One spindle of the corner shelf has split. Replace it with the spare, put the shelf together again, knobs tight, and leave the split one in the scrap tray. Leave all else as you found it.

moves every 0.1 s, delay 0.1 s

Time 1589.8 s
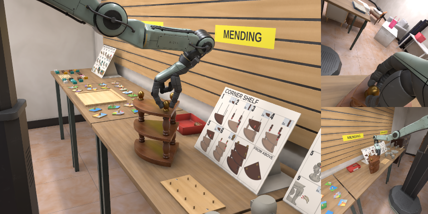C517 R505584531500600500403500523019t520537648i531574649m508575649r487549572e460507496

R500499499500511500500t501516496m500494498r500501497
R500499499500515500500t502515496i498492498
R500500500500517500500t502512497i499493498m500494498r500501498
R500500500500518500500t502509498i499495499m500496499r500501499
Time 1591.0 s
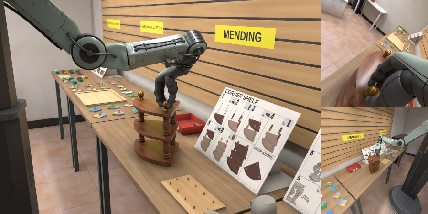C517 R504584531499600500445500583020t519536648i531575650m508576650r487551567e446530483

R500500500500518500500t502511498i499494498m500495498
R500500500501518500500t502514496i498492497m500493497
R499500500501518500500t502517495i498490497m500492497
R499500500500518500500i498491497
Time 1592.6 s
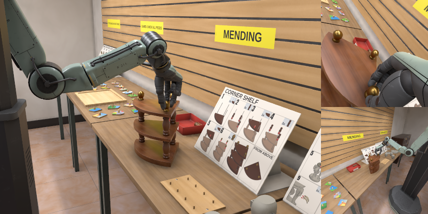C517 R504584532500600501552499586019t520537648i530575650m508576649r487551567e416550474

R500500500499518500500t502513497i499492498
R500499500499518500500t502516495i499490497m500493497
R500499500500518500500t502517495i498490497
R500500500500517499500t502515495i498491497
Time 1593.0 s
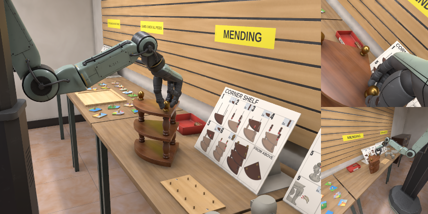C517 R504584532499600500574500568019t520537648i531575650m508576649r487551567e411552474

R500500500500517499500t502515496m500494498
R500500500500518500500t502514496
R500500500500518500500
R500500501499518500500
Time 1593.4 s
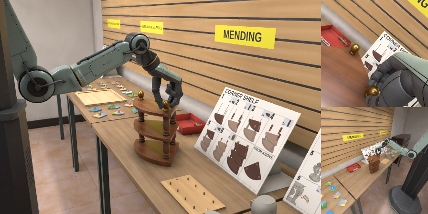C517 R504584532500600501589500545019t519537648i531574650m508576649r487551567e407553475

R500500501499518500500
R500500500500518500500
R500500500500518500500
R500500500499518500500
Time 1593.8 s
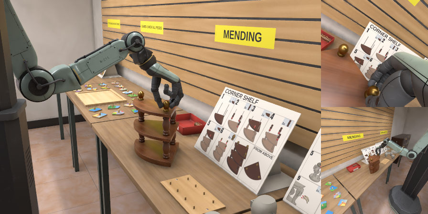C517 R504584532500600501598500518019t519537648i531574650m508576649r487551567e406553477

R500500500499518500500
R500500500500518500500
R500500500500517500500
R500500500500517500500
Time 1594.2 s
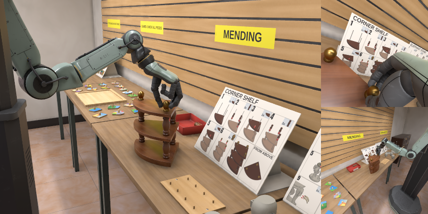C517 R504584532500600501599500490019t519537648i531574650m508576649r487551567e407552481

R501500500499518500500
R501499500499518500500
R500500500500518500500
R500500500500518500500
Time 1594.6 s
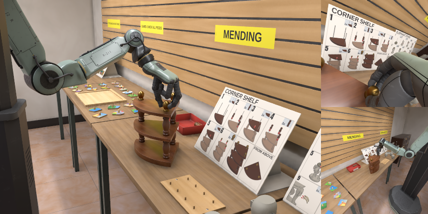C517 R504584532501600500593500463019t519537648i531574650m508576649r487551567e409550486

R500500500500518500500
R500500500500518501500
R500500500499517501500
R500500500499517500500
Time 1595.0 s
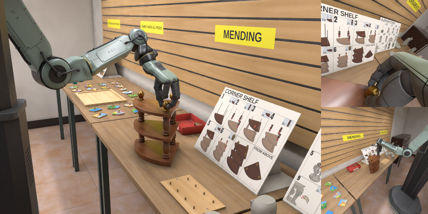C517 R504584532500600501579500438019t519537648i531574650m508576649r487551567e414547491

R500500500500518500500
R500500500500518500500
R500500500500518501500
R500500500500518501500
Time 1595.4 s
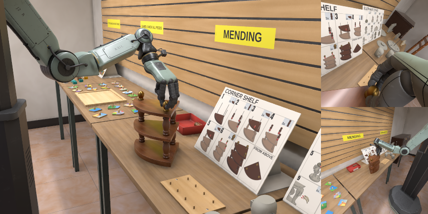C517 R505584532501600500559500419019t519537648i531574650m508576649r487551567e419543497

R500500500500515500500
R500500500500511500500
R500500500500507500500
hold
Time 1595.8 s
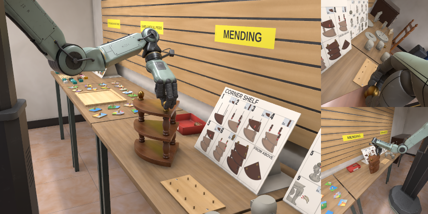C517 R505584532501600500541500409019t519537648i531574650m508576649r487551567e424538501

hold
Rt502511497i499494498m500496498
Rt500503500i500498500m500499500
Rt500499500i500501500m500501500
hold
Rt500499500i500501500m500501500
Ri500501500m500501500
Rt500497500i500503500m500504500
R500500500t500493500i499509500m500508500r500499504
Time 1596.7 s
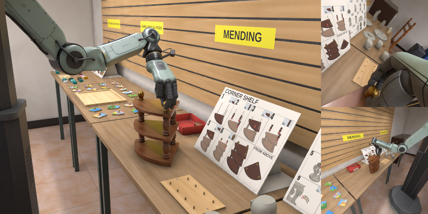C517 R505584532501600500540500408024t519534649i531576650m508578650r487551567e424538502

Rt500490500i500511500m500510500r500499506
Rr500499506
Rr500499507
Ri500501500r500499506
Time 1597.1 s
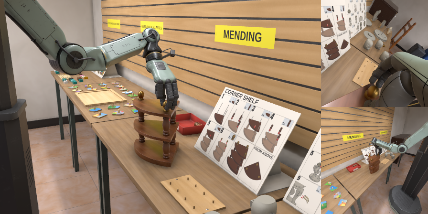C517 R505585532501600500540500408043t519526649i531587650m508587650r487550573e424538502

Rr500499505
R501500499
R501499498500499500500
R500499498500492500500
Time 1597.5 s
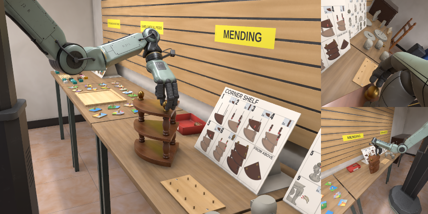C517 R505585532501600500540500408045t519524648i531588650m508588650r487549579e424538502

R500500499500482500500
R499501500500472500500
R499500500500466500500
R499500499500463500500
